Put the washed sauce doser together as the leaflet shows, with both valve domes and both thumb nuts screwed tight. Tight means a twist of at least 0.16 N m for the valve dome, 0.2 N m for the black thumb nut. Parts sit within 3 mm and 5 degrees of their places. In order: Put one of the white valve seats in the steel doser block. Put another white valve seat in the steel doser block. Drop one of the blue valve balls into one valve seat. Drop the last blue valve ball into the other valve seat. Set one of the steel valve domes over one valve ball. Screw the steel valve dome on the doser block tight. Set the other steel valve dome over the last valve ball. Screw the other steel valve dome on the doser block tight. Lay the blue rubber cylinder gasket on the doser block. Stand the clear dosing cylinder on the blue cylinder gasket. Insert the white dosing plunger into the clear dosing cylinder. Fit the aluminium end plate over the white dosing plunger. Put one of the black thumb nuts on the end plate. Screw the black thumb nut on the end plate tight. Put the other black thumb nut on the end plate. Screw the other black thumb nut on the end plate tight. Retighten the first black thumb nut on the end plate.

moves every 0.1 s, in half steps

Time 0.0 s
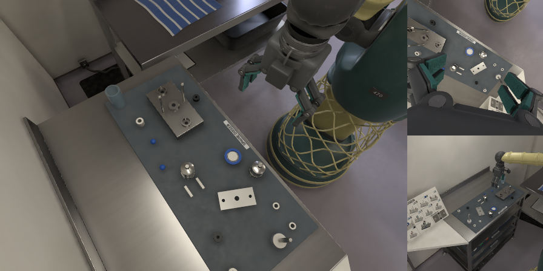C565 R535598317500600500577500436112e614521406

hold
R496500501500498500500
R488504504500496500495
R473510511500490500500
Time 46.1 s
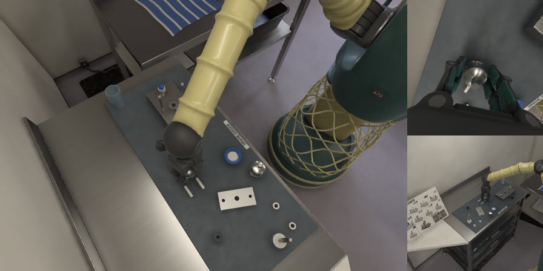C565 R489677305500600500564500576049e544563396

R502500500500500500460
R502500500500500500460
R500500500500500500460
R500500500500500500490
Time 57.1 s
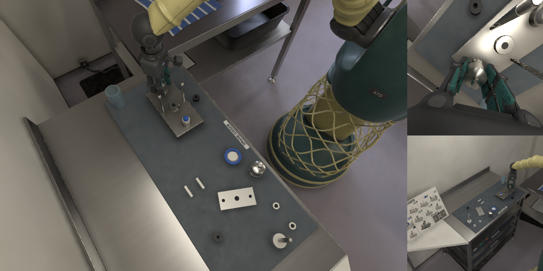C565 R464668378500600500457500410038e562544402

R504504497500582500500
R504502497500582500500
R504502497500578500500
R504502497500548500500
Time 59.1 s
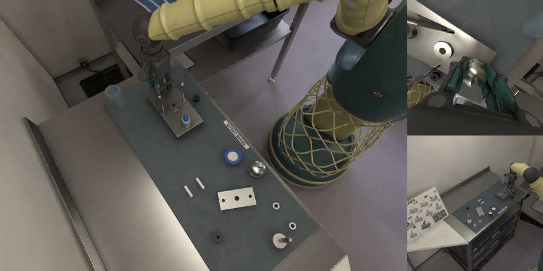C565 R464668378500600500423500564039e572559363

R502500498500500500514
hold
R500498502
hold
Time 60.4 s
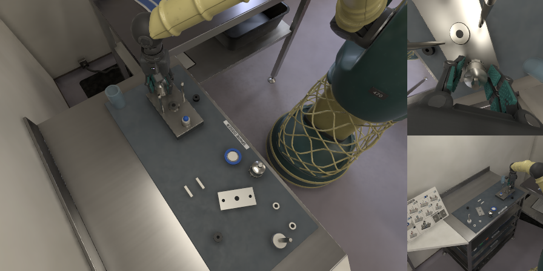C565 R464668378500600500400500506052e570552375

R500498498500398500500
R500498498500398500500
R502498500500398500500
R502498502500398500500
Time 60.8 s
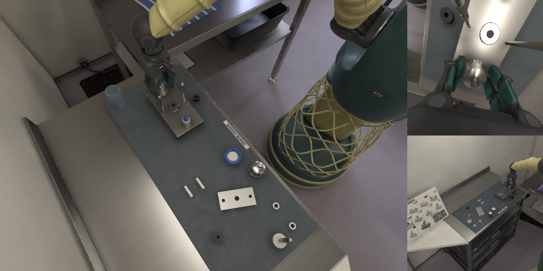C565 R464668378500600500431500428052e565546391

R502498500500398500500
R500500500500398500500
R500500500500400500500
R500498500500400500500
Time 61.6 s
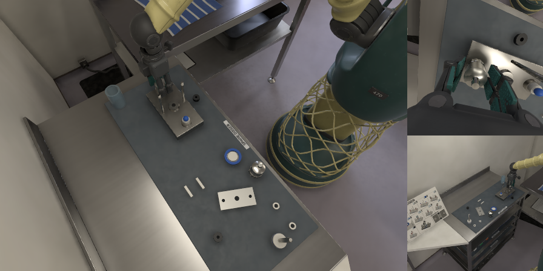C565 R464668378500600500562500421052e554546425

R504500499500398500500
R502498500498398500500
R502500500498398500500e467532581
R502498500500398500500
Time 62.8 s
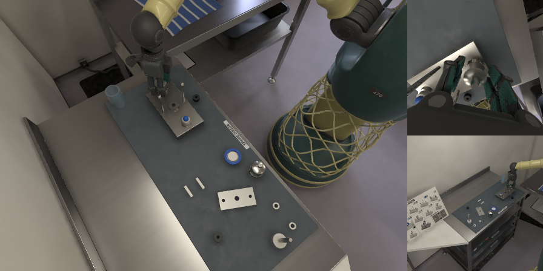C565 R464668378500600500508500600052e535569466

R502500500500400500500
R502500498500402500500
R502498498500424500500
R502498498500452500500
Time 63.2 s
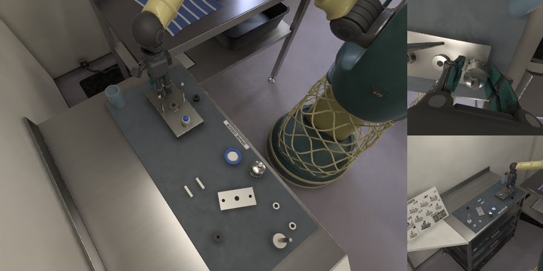C565 R464668378500600500448500585052e531577472

R502498500500478500500
hold
hold
R502498500500500500484
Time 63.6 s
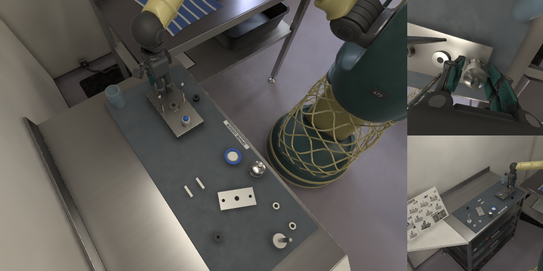C565 R464668378500600500443500582052e531578473

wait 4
R502500498500500500496
hold
hold
R502500500500516500500e500500500
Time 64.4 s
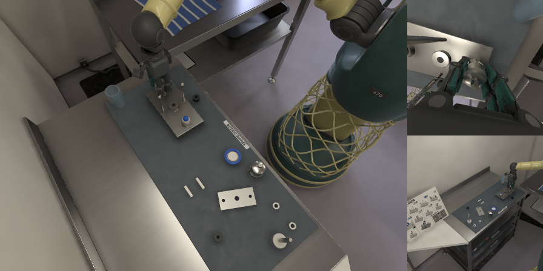C565 R464668378500600500443500582039e531578473

R502500500500534500500
R502500498500560500500
R502500498500582500500
R502500498500592500500e516464473
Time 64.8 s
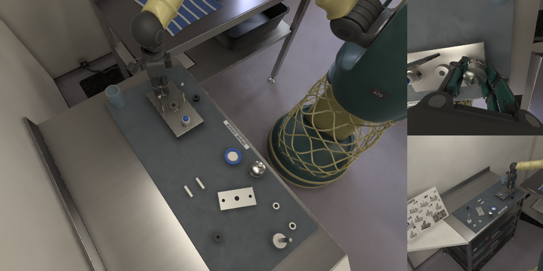C565 R464668378500600500490500599039e533573470

R502500500500590500500
R500500500500570500500
R502500500500546500500
R502500500500524500500
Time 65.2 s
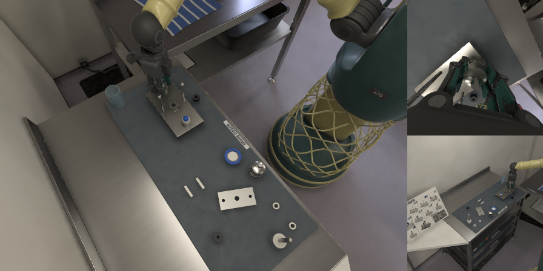C565 R464668378500600500535500594039e536567465

hold
hold
R502500498500514500500
R502500498500534500500
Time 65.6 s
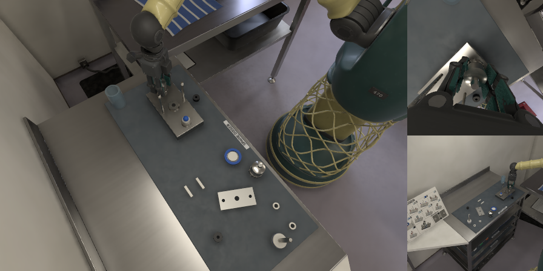C565 R464668378500600500543500590039e537566463

R502500498500566500500
R502500498500592500500e523462456
R502500498502604500500
R502500498502602500500
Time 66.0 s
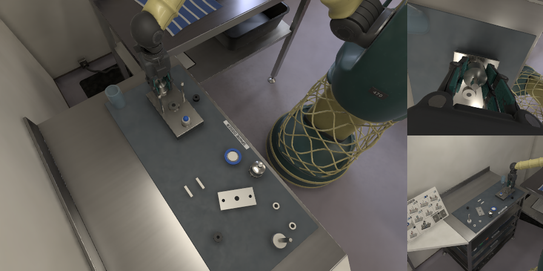C565 R464668378500600500590500543039e541559455

R502500498502580500500
R502500500502550500500e513482471
R502500500500524500500
hold
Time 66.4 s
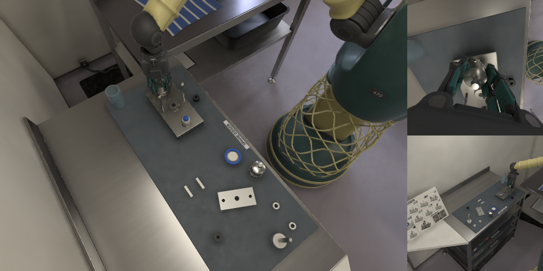C565 R464668378500600500599500511039e544554448

hold
R502500498500514500500
R502500498500534500500
R502500498500564500500
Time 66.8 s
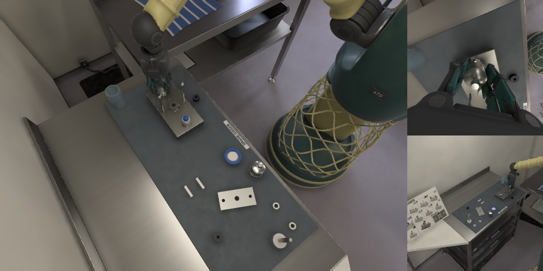C565 R464668378500600499600500493039e546553445

R502500498502592500500
R502500498502604500500
R502500498502602500500
R502500500500578500500
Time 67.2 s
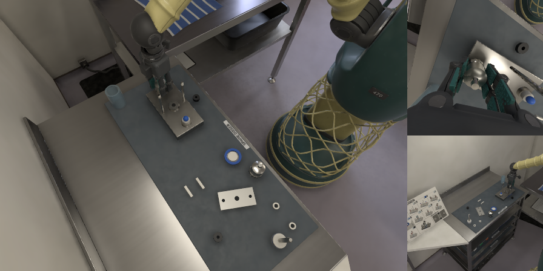C565 R464668378500600500569500428039e552547430

R502500500500550500500
R502500500502524500500
hold
hold
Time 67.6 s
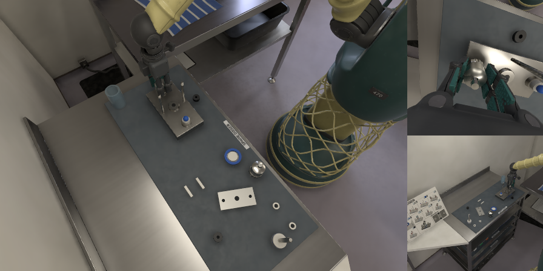C565 R464668378500600500557500418039e554545424

R502500500500514500500e502498498
R502500498500534500500
R502500498500564500500
R502500498500592500500
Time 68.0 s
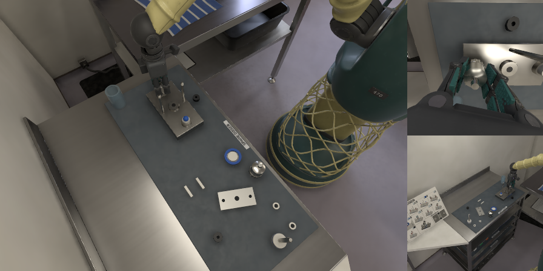C565 R464668378500600500524500403039e556544419

R502500498500604500500
R500500500502602500500
R500500500502578500500
R500500498502548502500
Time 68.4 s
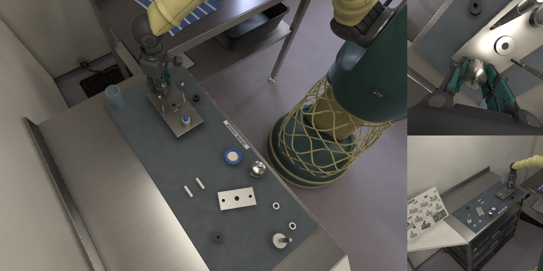C565 R464668378500600500460500408039e561544404

R500500500502522502500
R500500498500508500500
hold
hold
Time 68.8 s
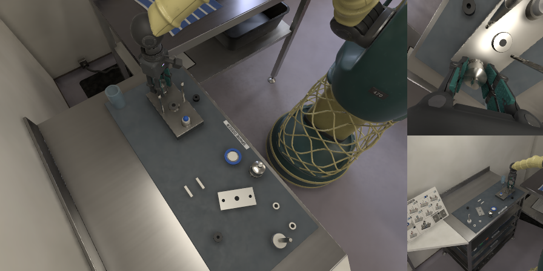C565 R464668378500600500454500411039e562545401

R502500498500514500500
R502500498500534500500
R502500498500566500500
R502500500500592500500
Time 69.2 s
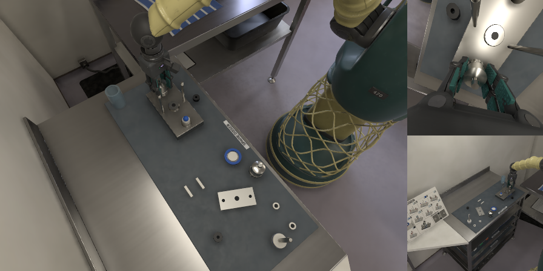C565 R464668378500600499426500433039e564546395

R502500500502604500500
R502500500502602500500
R502500500502578500500
R502500500502548500500
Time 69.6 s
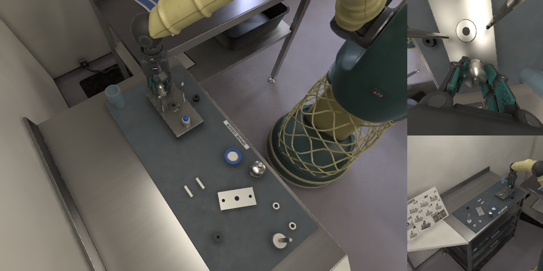C565 R464668378500600499400500492039e568550380

R502500500502524500500
hold
hold
R502500500500514500500
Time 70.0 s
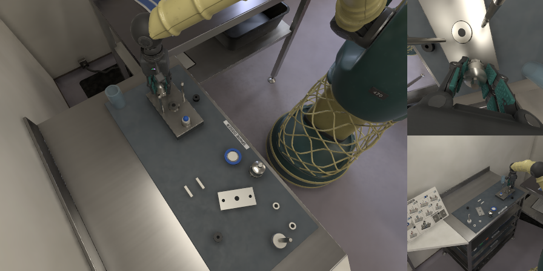C565 R464668378500600500400500499039e569551377

R500500500500534500500
R502500500500566500500
R502500498500592500500
R500500498502604500500
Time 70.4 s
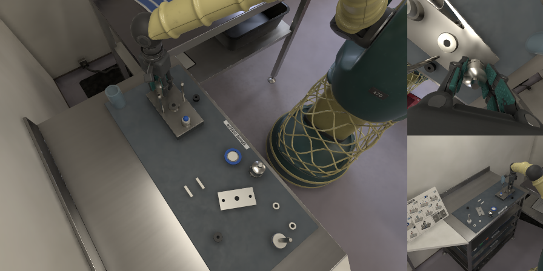C565 R464668378500600499414500552039e571556369

R500500498502602500500
R500500500502578500500
R500500500500550502500
R502500500500524502500
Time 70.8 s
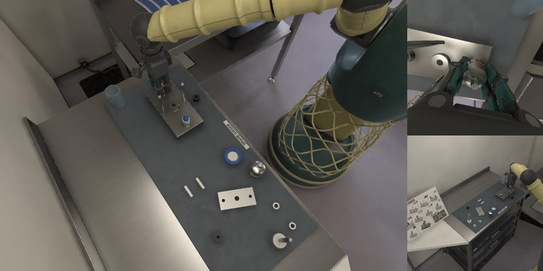C565 R464669378500600500450500587039e572563359

hold
hold
R502500500500512500500
R502500498500524500500
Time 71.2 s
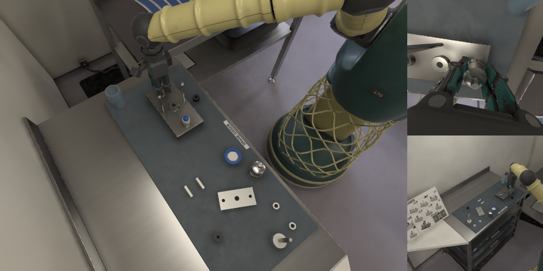C565 R464669378500600500457500590039e573563358

R502500498500528500500
R502498498500526500500
R502498498500516500500
hold
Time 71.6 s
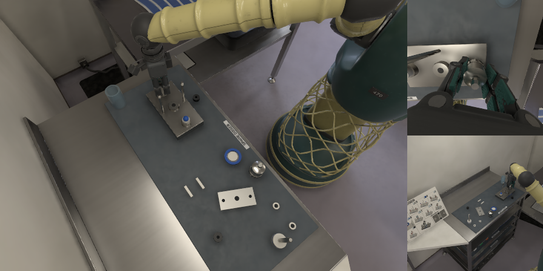C565 R464669378500600500471500596039e573566355

hold
R502498500500512500500
R502498500500524500500
R502498498500528500500
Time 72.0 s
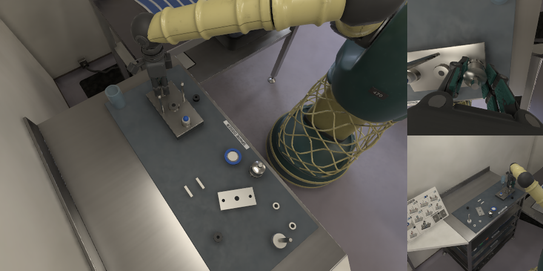C565 R464669378500600500482500598039e574567354

R500498498500526500500
R500498498500516500500
hold
hold
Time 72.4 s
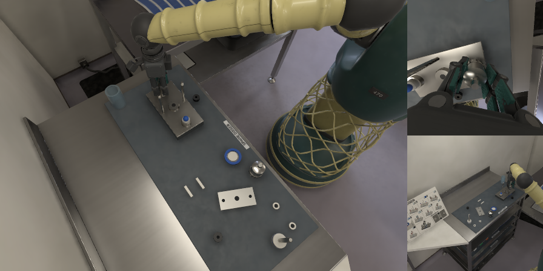C565 R464669378500600500491500600039e574568353

R502498498500512500500
R502498498500522500500
R502498500500528500500
R502498500500526500500
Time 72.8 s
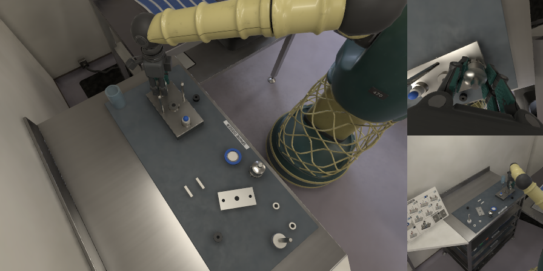C565 R464669378500600500505500600039e574570351

R502498500500516500500
hold
hold
R502498500500500500514
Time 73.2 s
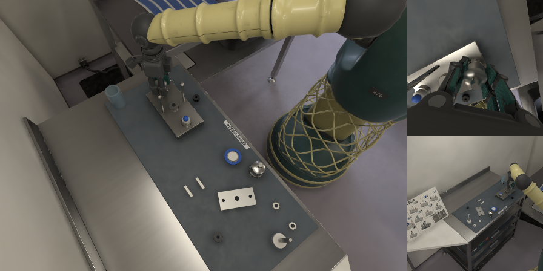C565 R464669378500600500512500599039e574571350

R502498500500500500513
hold
hold
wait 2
R500498500500484500500
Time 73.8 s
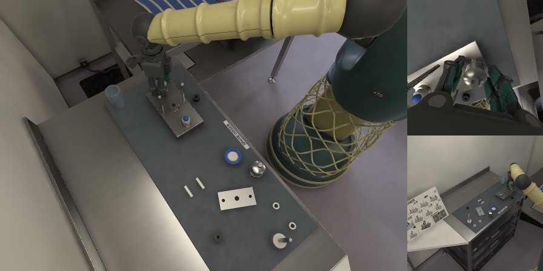C565 R464668378500600500512500599052e574571350

R500500500500464500500
R500500500500436500500e496478523
R502500500500410500500
R502498500500396500500
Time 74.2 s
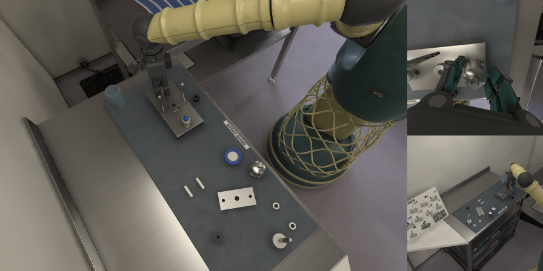C565 R464669378500600500467500594052e573566355

R500498502500394500500
R500498500500396500500
R502498498500396500500
R502498498500394500500
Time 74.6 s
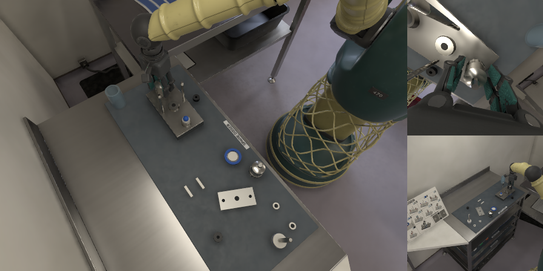C565 R464669378500600500410500543052e571556368

R502498500500396500500
R500500500498396500500
R500500500498396500500
R500498500500396500500
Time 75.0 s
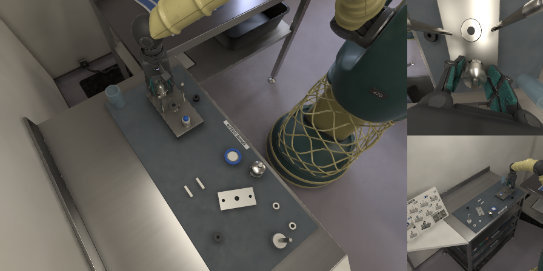C565 R464669378500600500406500467052e567548384

R502496500500394500500
R502498500500394500500
R500498500500396500500
R500498500500396500500
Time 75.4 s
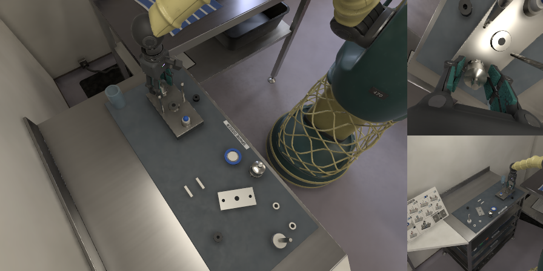C565 R464669378500600500458500409052e562544401

R502500500500396500500
R502500500500396500500
R500498500500396500500
R500500500500396500500
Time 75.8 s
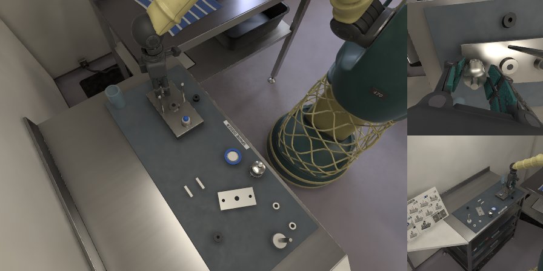C565 R464669378500600500534500406052e556544419

R502500500500396500500
R502500500500396500500
R502498500500394500500
R502498500500394498500
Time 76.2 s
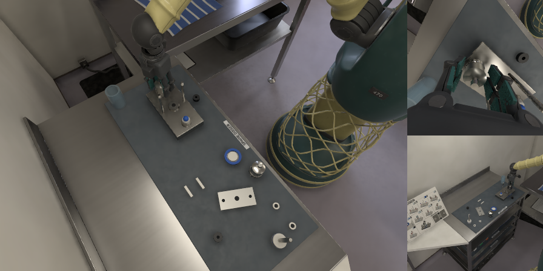C565 R464669378500600500591500458052e549548436

R502498500500396498500
R500500498500396500500
R500500498500396500500
R502498498500396500500e469546568
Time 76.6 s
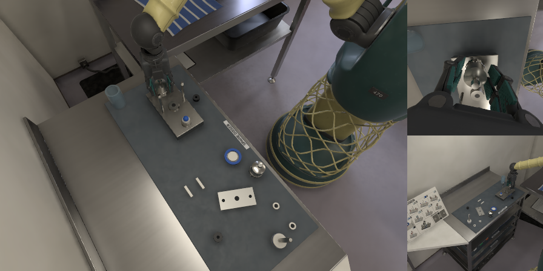C565 R464669378500600500597500526052e543556450

R502500500500396500500
R502500500498396500500
R502500498500396500500
R502500498500396500500
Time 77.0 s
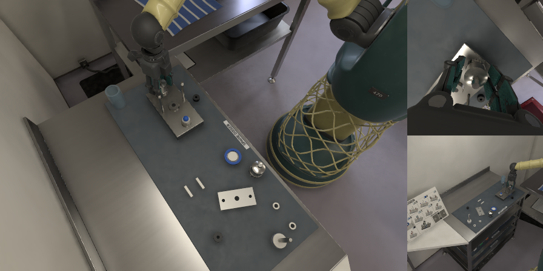C565 R464669378500600500542500591052e537566463

R502500500500394500500
R502500500500394500500e477550542
R502498500500400500500
R500498500500424500500
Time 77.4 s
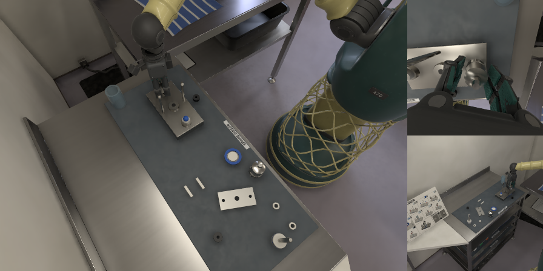C565 R464669378500600500474500597052e532576471

R500498498500452500500
R502500500500478500500
R502500500500492500500
hold
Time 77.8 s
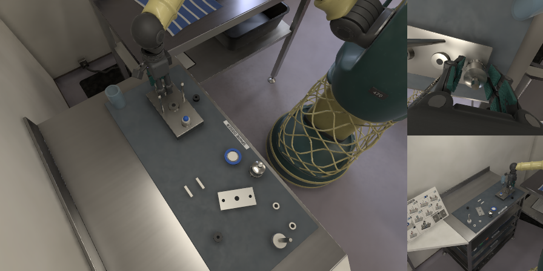C565 R464669378500600500445500584052e531578473

hold
R502498498500502500484
hold
R502498500
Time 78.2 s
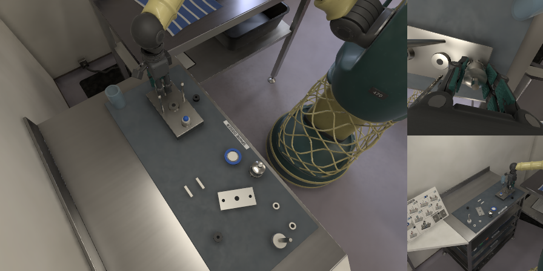C565 R464669378500600500446500584038e531578473

hold
hold
hold
R502500500500516500500
R502500500500536500500
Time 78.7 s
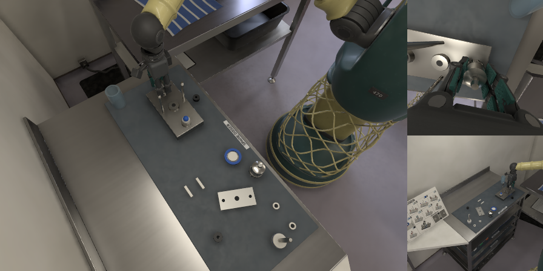C565 R464669378500600500453500588038e531578472

R504500497500566500500e510478484
R504500497500592500500
R502500498500604500500
R502500498500608500500
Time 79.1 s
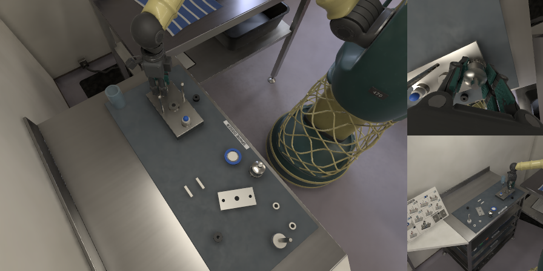C565 R464669378500600500518500598038e534571467

R502500498500608500500e523454458
R502498498500602500500
R502498500500578500500
R502498498500550500500
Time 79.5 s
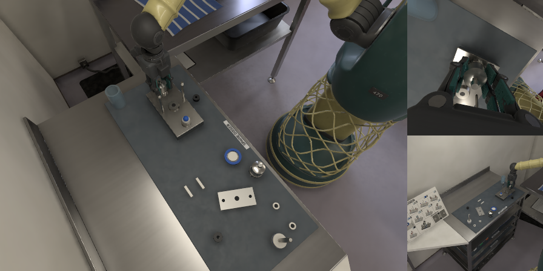C565 R464669378500600500575500567038e539562458

R502498498500524500500
hold
hold
R502498498500514500500
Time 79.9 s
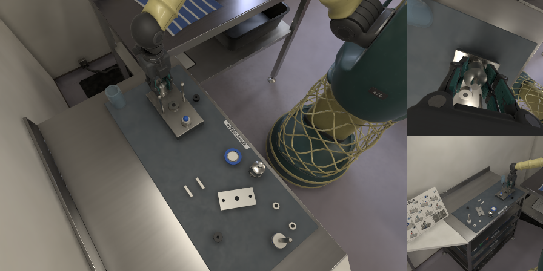C565 R464669378500600500580500560038e540560457

R502500498500536500500
R502500498500566500500e516476465
R502500498500592500500
R502498498502604500500
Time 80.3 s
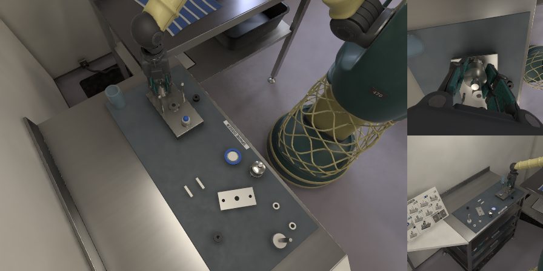C565 R464669378500600499600500510038e543555449

R502498500502606500500
R502498500502606500500e530468428
R502498500502602500500
R500498500500578500500
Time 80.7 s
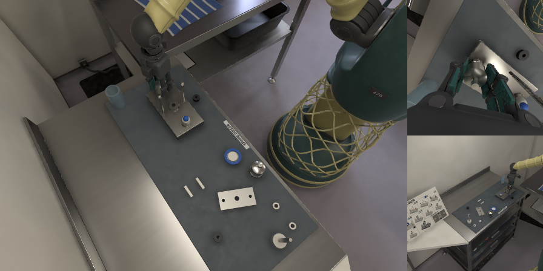C565 R464669378500600500579500439038e550548434

R500498498500550500500
R500498500502524500500
hold
R500498500500500500500
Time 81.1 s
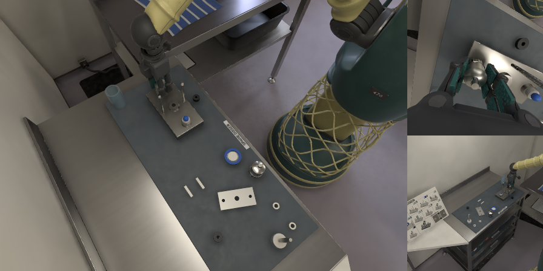C565 R464669378500600500568500427038e552547428

hold
R502498500500502500500
R502498500500514500500
R502500500500534500500
